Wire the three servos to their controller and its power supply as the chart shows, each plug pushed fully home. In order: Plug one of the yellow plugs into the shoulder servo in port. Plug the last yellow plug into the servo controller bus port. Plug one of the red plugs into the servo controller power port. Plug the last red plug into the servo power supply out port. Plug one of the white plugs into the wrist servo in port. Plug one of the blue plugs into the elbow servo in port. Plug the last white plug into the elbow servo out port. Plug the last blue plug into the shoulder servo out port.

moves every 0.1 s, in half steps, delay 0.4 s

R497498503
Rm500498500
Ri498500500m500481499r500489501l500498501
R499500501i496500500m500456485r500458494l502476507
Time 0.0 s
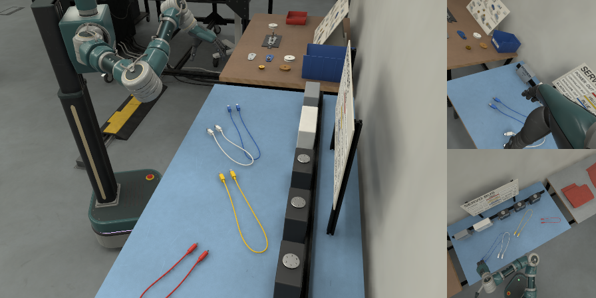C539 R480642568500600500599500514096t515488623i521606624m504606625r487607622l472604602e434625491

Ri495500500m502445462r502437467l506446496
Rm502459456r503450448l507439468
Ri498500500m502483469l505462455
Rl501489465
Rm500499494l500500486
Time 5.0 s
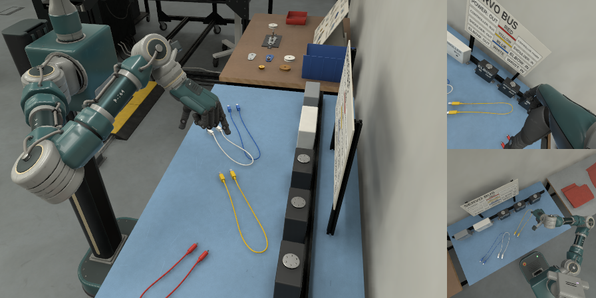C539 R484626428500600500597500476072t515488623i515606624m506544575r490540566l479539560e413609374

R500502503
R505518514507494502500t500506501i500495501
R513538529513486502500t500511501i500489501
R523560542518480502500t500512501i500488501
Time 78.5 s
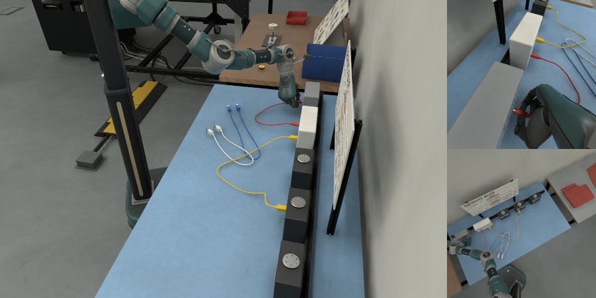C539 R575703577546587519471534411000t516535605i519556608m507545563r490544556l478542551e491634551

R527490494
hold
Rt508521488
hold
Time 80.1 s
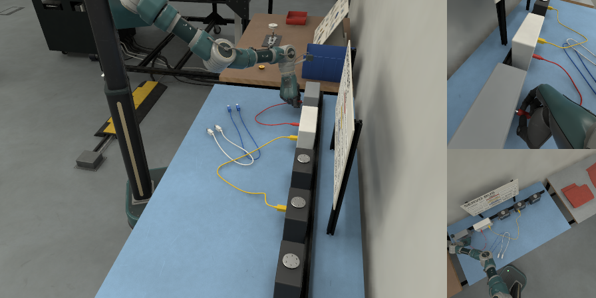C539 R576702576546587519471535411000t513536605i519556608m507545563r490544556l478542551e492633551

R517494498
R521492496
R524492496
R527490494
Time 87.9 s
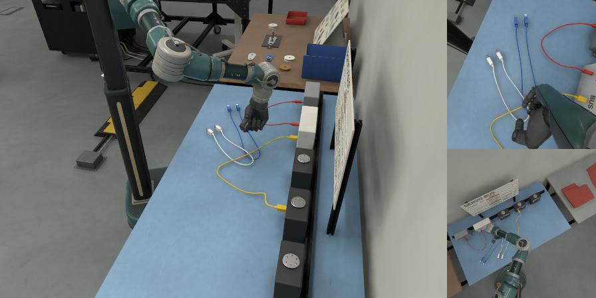C539 R509685499455569444515568572014t517527606i517567607m506543574r490540566l478539559e459604485

R460516452532448522500
R463518455535450522500
R463518455539450521500
R466522458541450519500
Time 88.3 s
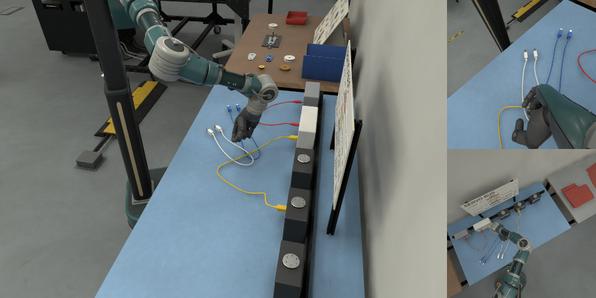C539 R501689488467574441471552580014t517527606i517567607m506543574r490540566l478539559e457604484

R470524460542452515500
R474526467541456514500
R479526475531468509500
R486524486521478505500
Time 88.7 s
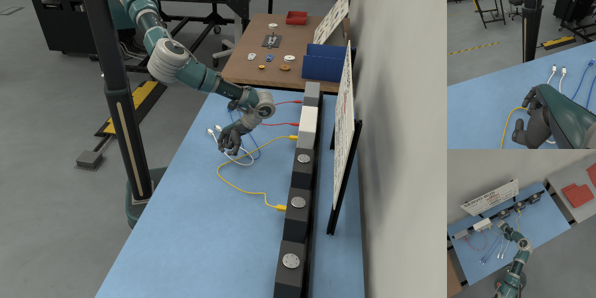C539 R495693479474583450440526575014t517527606i517567607m506543574r490540566l478539559e457605484

R493516496
R497504500
hold
hold
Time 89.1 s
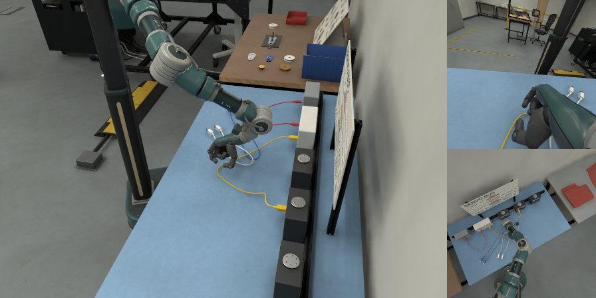C539 R490699473478592467419502559014t517527606i517567607m506543574r490540566l478539559e458609486

hold
R499478501
R497462503
R497470503
hold
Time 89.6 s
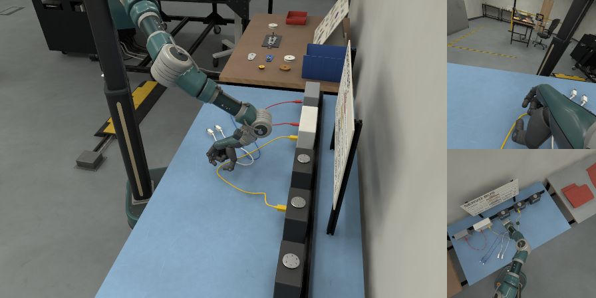C539 R490701473478592469418500557014t517527606i517567607m506543574r490540566l478539559e458611487

R499498501
hold
B500501500
B502505500
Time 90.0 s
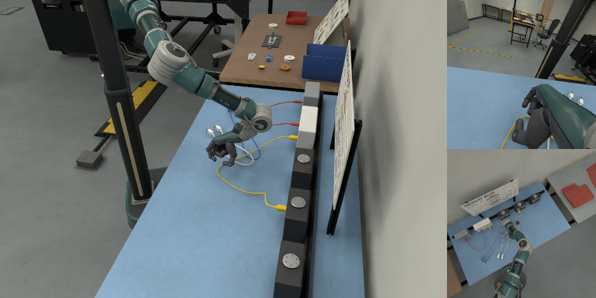C539 R490696473479592469418500557014t517527606i517567607m506543574r490540566l478539559e457607485

B507514500
B512524500
B516534501
B520542501
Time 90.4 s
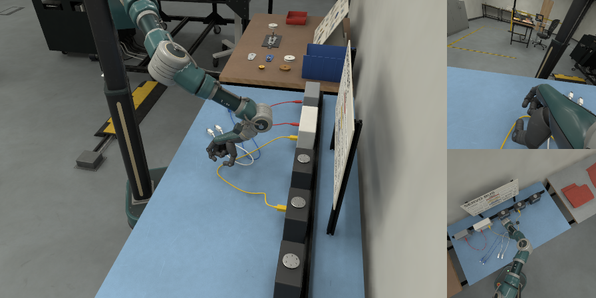C539 R490696473479593469418500557014t517527606i517567607m506543574r490540566l478539559e457607486

B524549501
B526554501
B528558501
B529560501
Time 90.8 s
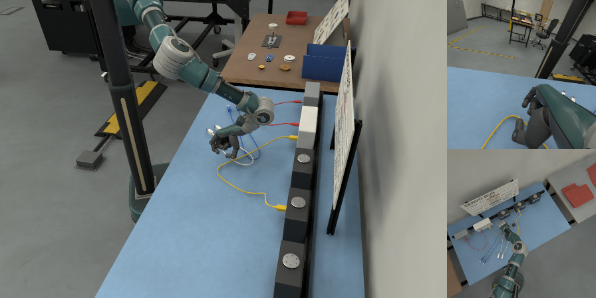C539 R494696485479592469418500557014t517527606i517567607m506543574r490540566l478539559e459607495

B529561501
B528560501
B527557501
B525553501
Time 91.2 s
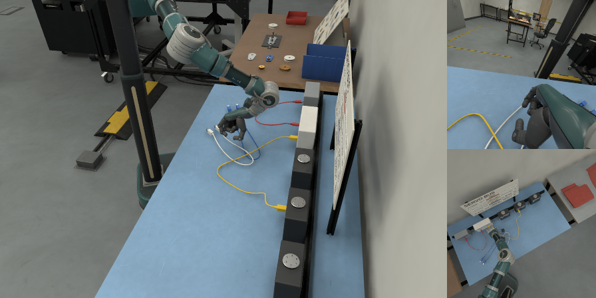C539 R502696514479592468418500557014t517527606i517567607m506543574r490540566l478539559e468607527

B523548500
B520540500
B515532500
B511523501
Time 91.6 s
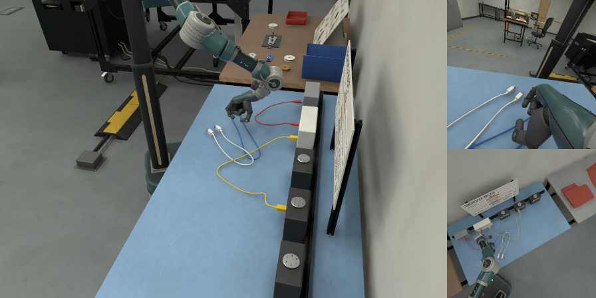C539 R509696541479592468417500556014t517527606i517567607m506543574r490540566l478539559e476607554

B506513500
hold
hold
hold
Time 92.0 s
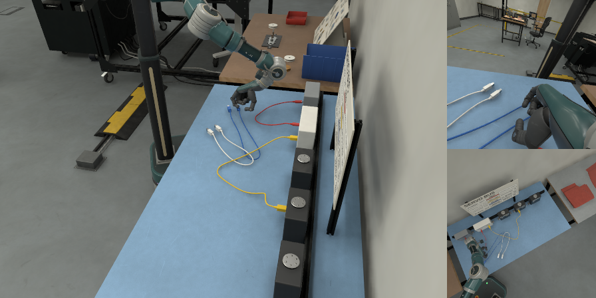C539 R513696557479592468417500556014t517527606i517567607m506543574r490540566l478539559e480607569

hold
hold
hold
hold
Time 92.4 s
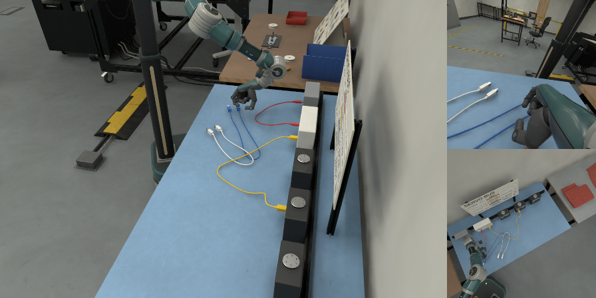C539 R513696557479593469417500556014t517527606i517567607m506543574r490540566l478539559e480607570

hold
R500492503486510497500
R506484506472524494500
R510484507462534489500
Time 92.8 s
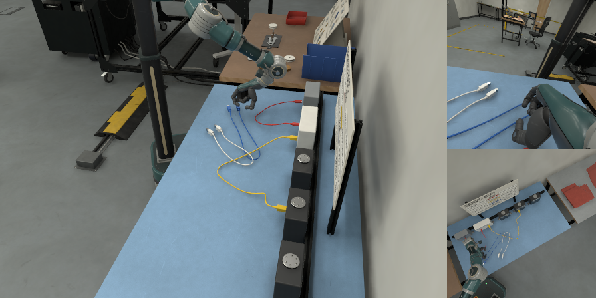C539 R513696558479592468417500556014t517527606i517567607m506543574r490540566l478539559e480607570

R515488507455542485500
R521490510454548480500
R525490512455550476500
R527492513460550475500
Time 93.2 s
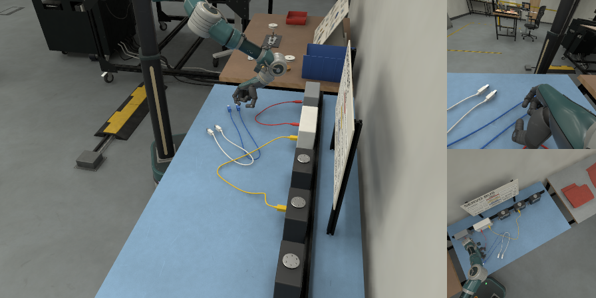C539 R515693558477587456427515567014t517527606i517567607m506543574r490540566l478539559e479605569

R529494516462552472500
R531494518467554471500
R531494521471556470500
R532494522474558470500
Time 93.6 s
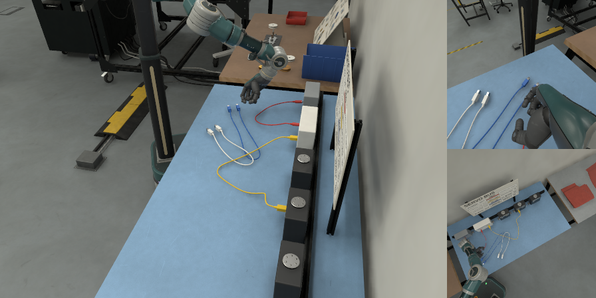C539 R520691560471573439459548577014t517527606i517567607m506543574r490540566l478539559e478604569

R533494523477560473500
R535494528481562474500
R533494529484564474500
R532494530486564477500
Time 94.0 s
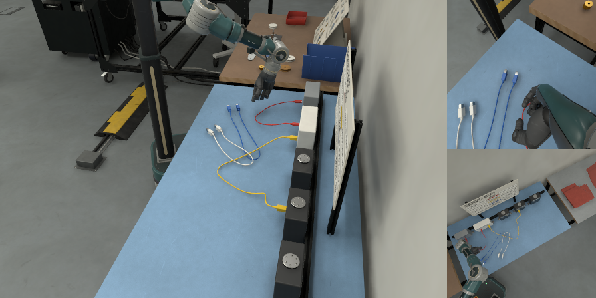C539 R527690563460567437504570572014t517527606i517567607m506543574r490540566l478539559e478602568

R530496529489566480500
R529496530491566481500
R529496530490568484500
R526498530490568487500
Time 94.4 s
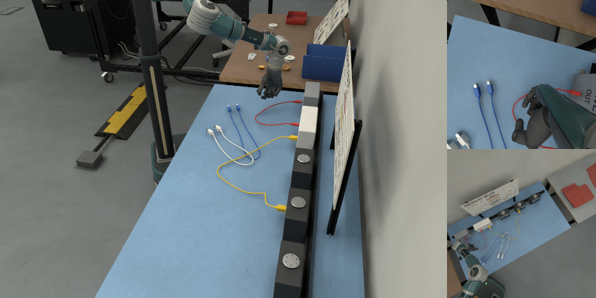C539 R534689570445568452546573550014t517527606i517567607m506543574r490540566l478539559e478603568

R525500526489568488500e513506507
R525500523489568488500
R525498520486568488500
R524500516483568488500
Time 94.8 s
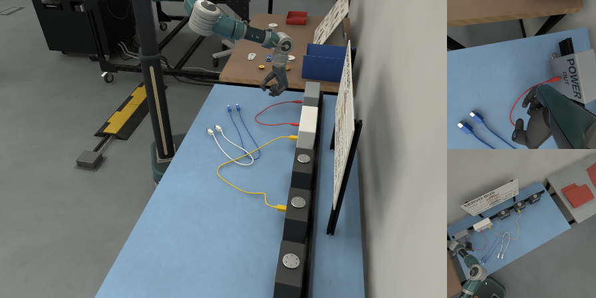C539 R540689576436572474570569520014t517527606i517567607m506543574r490540566l478539559e479604569

R525500512481566485500
R525500509479564484500
R527500505478564482500
R527502499475562480500
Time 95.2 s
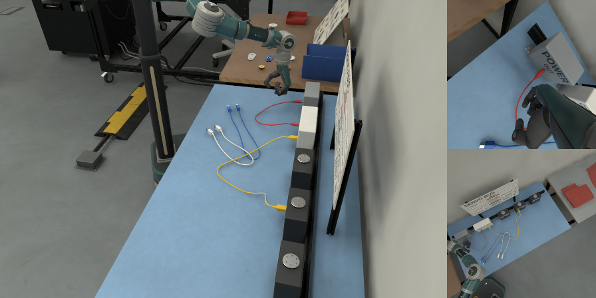C539 R546690582437577503574561471014t517527606i517567607m506543574r490540566l478539559e482607571

R527504499474560475500
R528504498474558470500
R528506495474556467500
R527508494475554463500
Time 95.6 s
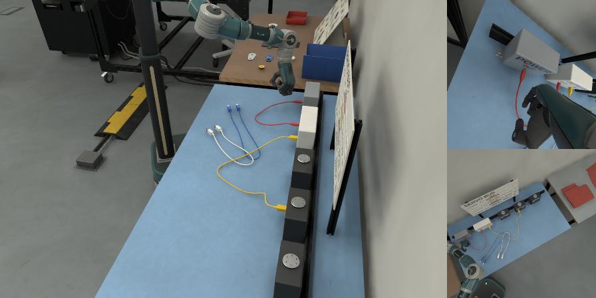C539 R552690583450585515559547435014t517527606i517567607m506543574r490540566l478539559e484609573

R528510495476552460500
R528512495478552457500
R528516495481550454500
R523520495484548452500
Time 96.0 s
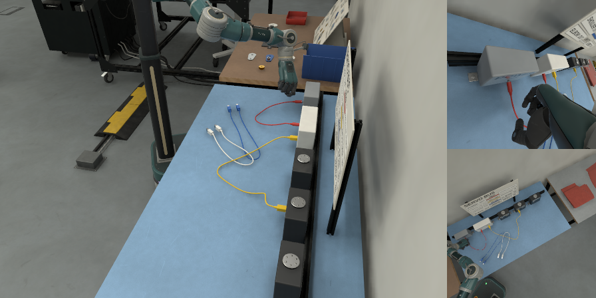C539 R561692582481597513529518406014t517527606i517567607m506543574r490540566l478539559e486614576

R520524498488544450500e502532523
R513526499492532460500
R507526502495520474500
R501516501499510487500
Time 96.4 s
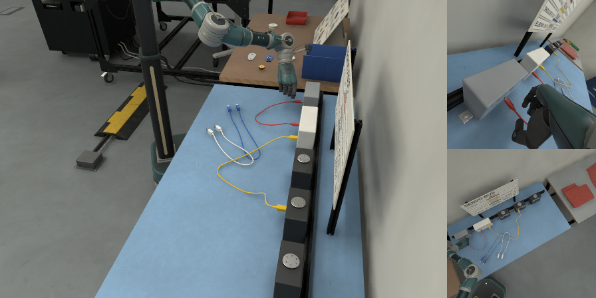C539 R568696580512599502500502400014t517527606i517567607m506543574r490540566l478539559e487619579

hold
hold
hold
hold
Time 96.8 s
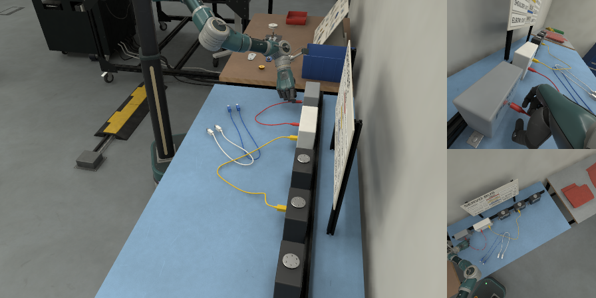C539 R572701580536593492479500402014t517527606i517567607m506543574r490540566l478539559e487626584

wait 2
R500496500
hold
R499498501
hold
R496496501
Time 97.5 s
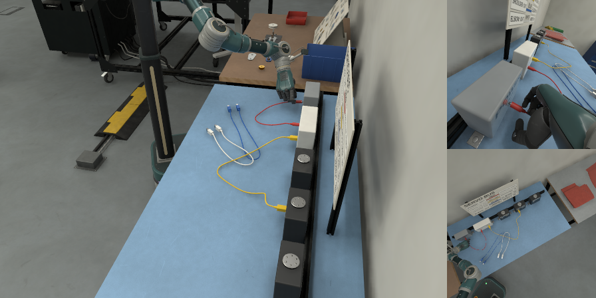C539 R572701579536593492479500402014t517527606i517567607m506543574r490540566l478539559e487625584

R496478501
R497460503
R497448503499502499500
R497454503
R497494503
R497538503
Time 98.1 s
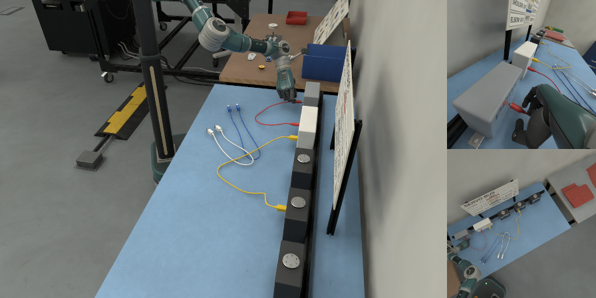C539 R572698579536593492478500402014t517527606i517567607m506543574r490540566l478539559e486624582

R497552503
R499540501
R499520501
R497504500
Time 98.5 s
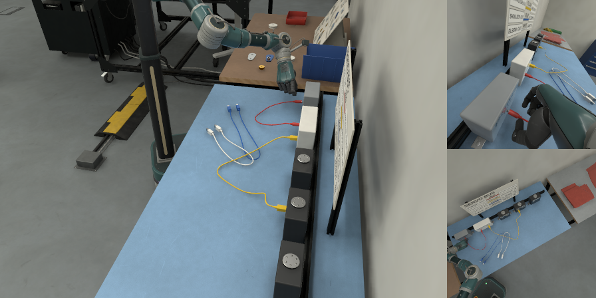C539 R572694580537593492478500403014t517527606i517567607m506543574r490540566l478539559e486624582

hold
hold
R499478501e503486492
R499458501e502478484
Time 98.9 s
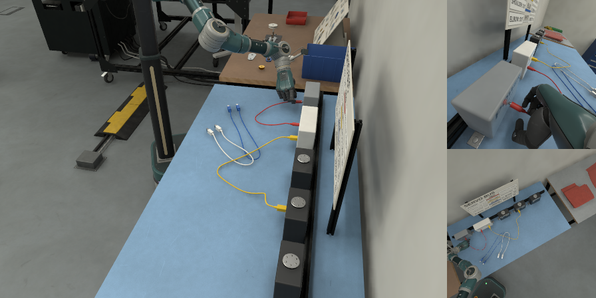C539 R572701579537593491478500403014t517527606i517567607m506543574r490540566l478539559e486626584

R499444501e499474482
R497450503
R499492501
R499538501
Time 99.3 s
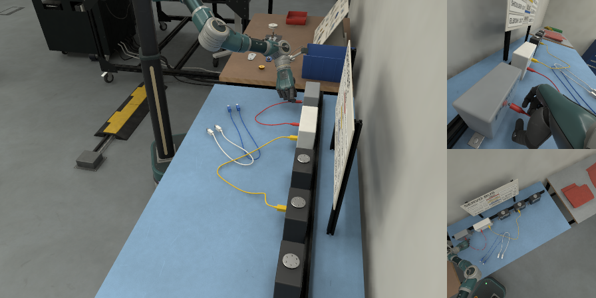C539 R572697579537592491478500403014t517527606i517567607m506543574r490540566l478539559e486624582

R499552501
R499540501
R497522503
hold
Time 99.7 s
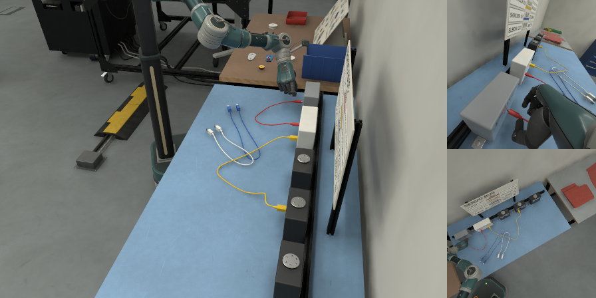C539 R572695579537593491478500403014t517527606i517567607m506543574r490540566l478539559e486623582

hold
hold
R497478500
R499458501
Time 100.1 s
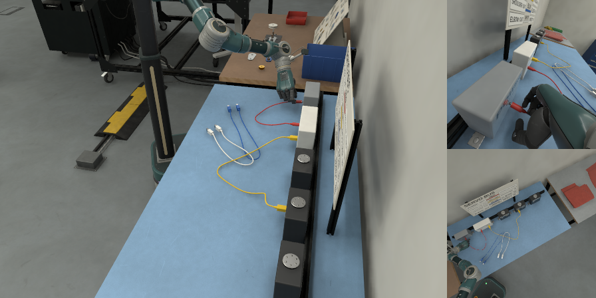C539 R572701580537593491478500403014t517527606i517567607m506543574r490540566l478539559e487626584

R497444503
R497450503
R497492500499498501500
R499538501e508512512
R497552503
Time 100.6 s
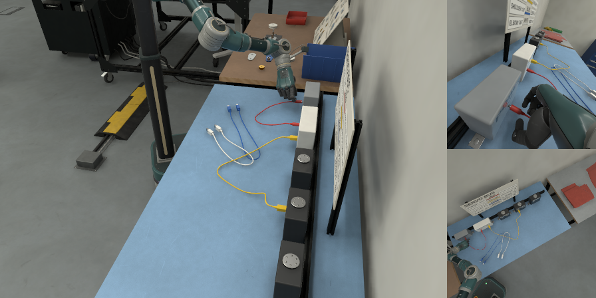C539 R572697579537593491478500403014t517527606i517567607m506543574r490540566l478539559e486624582

R499538501
R496520501
R496506501
hold
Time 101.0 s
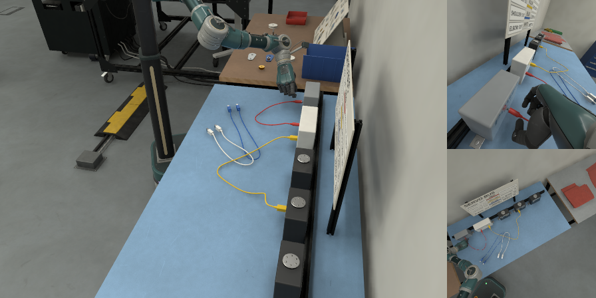C539 R572697580536593491479499402014t517527606i517567607m506543574r490540566l478539559e487624583

R499498501
R497498500500502500500t501503500i500497500
R492502494501504499500t500502499i500498499l501500500
R486506488501508499500t501506498i501494498m500500497r500500498l501500498
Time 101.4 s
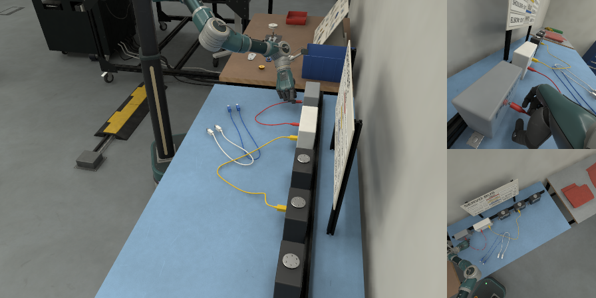C539 R572701579536593491479499402014t517527606i517567607m506543574r490540566l478539559e487625584

R486510488501506499500t500499500i500499500m499500500r500500501l501500500
R493512496t501503499i501496499m500500499r500500499l500500499
R497508500t500499501i500502501m500500502r500500501l500500501
R497502503l500500501
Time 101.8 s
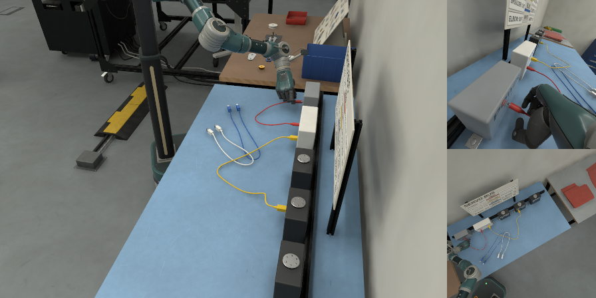C539 R570702578536593491476500403010t517529605i518564607m506543574r490540565l479539559e486626583

hold
hold
Rt500502500i500498500
Rt500505500i500496500
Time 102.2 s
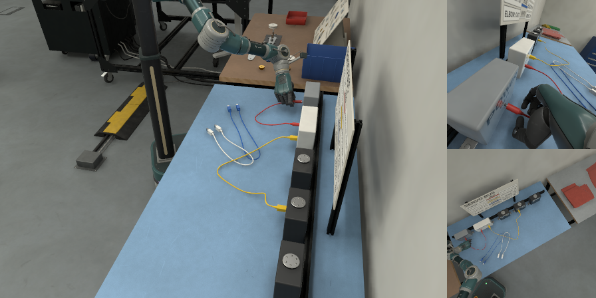C539 R570704577537593491475501403008t518530606i518564607m506543574r490540566l479539559e486626584

Ri500496500
Ri500496500
Ri500496500
Rt500501500i500495500
Rt500502500i500495500
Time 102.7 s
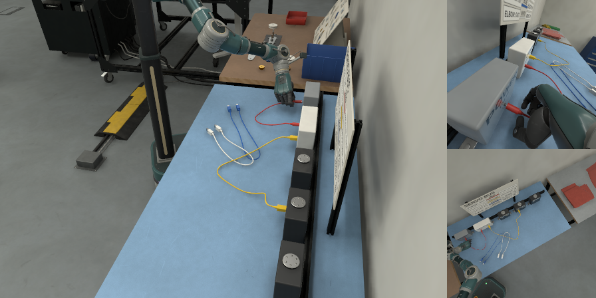C539 R570704577537593491475501403004t517534606i518562607m506543575r490540566l479539560e486626584

Rt500502500i500495500
Rt500503500i501495500
Rt500500499i500498499
Rt501506497i501493496m500500497r500500498l500500498
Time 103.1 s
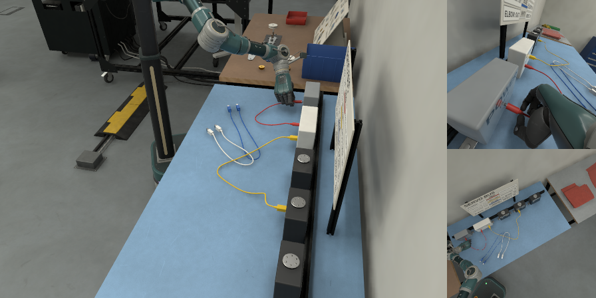C539 R570704577537593491475501403000t517536606i518557608m506543574r490540566l479539560e486626583

Rt501511494i502489493r500500497
Rt502512494i503488493m500500497l501500497
Rt501512494m500500497r500500497
Ri502488493m500500497r500500497l501501497
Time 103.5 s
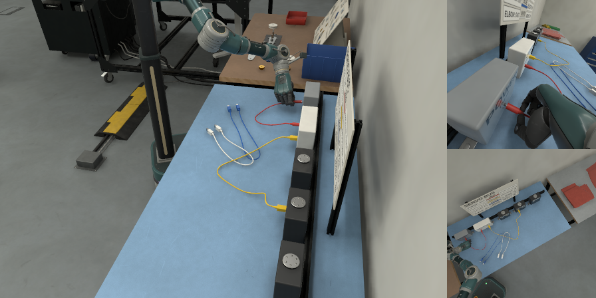C539 R570704577537593491475501403000t517536606i519554608m506543574r490540565l479539559e486626583

Rt502512494m500500497
Rt502513493i503488492m500500497r500500497l500500498
Ri503487492m500500497l500500498
Rm500500497r500501497l500500498
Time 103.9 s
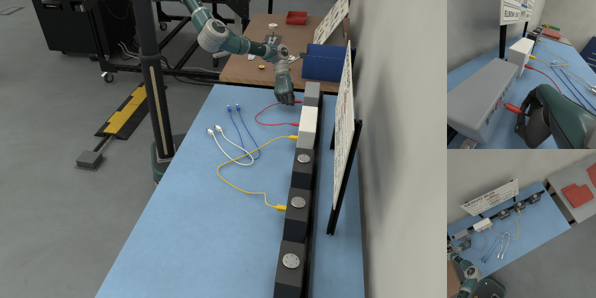C539 R570704577537593491475501403000t517538605i519553607m506543570r490540562l479539556e486626583

Rm500500497l500501498
hold
Rm500501498r500501499l500501499
hold
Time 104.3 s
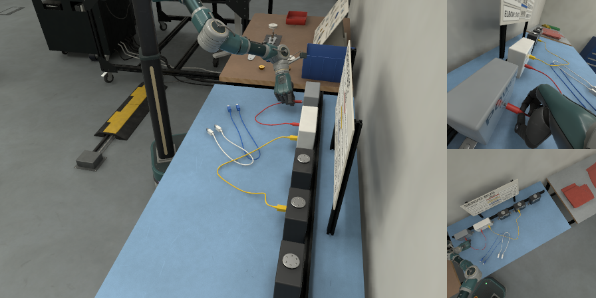C539 R570704577537593491475501403000t518538606i519553608m507543566r490540559l479540553e486626583

Rt502516491i503485490m500501499r499501499l500501499
R501498501t503521487i504481486r499501499
R504496502t503521486i505480485
R508494500r500501499
R514492500
R516494499t503519488i504482487
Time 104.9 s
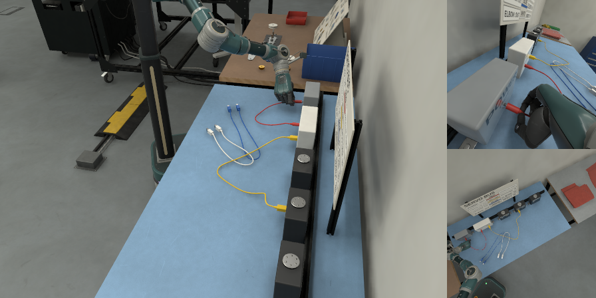C539 R570704577537593491475501403000t518538606i519553608m507545563r490542557l478541551e486626584

R516492499t504520486i505481485
R516492499
R514492498t504521485i505480483
R511494497
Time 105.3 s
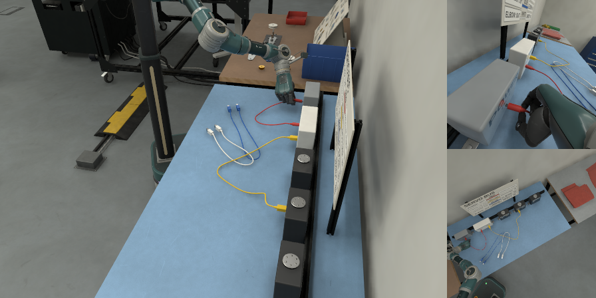C539 R571704577536593491475500403000t517542605i520550607m507545562r490543556l478542551e487627584

R510494499
Rm500500501
hold
R508496500t504519486i505481484
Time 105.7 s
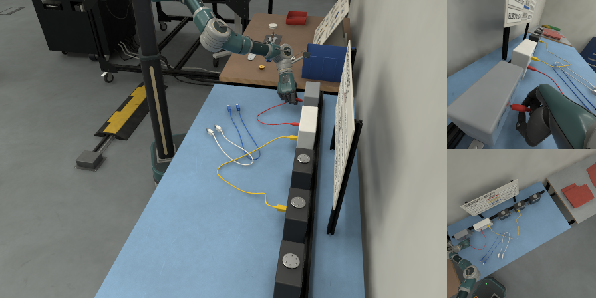C539 R573703577536593491475500403000t517542605i519550608m506545562r490543556l478542551e488627586

R507500499t503515490i504484488
R507506499t502513492i503487490
R504510499t502511494i503489492
R504512499t502510495i502490493
R504514499t502509495i502491494
